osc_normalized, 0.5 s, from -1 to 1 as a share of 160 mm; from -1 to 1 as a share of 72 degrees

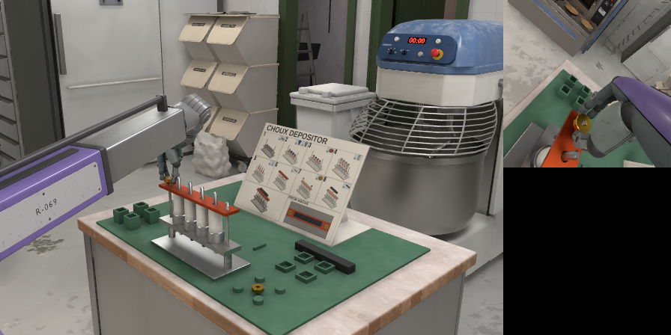R 719 371 1100, 0 1 -100, 1 100 1, 28, tips 15 26 123, 24 69 124, 6 69 123, -8 28 65, -17 31 57. Base. Camera -36 -784 1550, 65 70 -30, 74 -68 0

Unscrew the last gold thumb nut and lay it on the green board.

[-0.005, -0.001, 0.001, -0.006, 0.005, -0.768, 0.20, 0.002, -0.018, -0.002, 0.000, 0.014, 0.000, 0.000, 0.011, 0.000, -0.006, 0.015, 0.068, -0.008, 0.008, 0.064, 0.000, 0.000, 0.000]
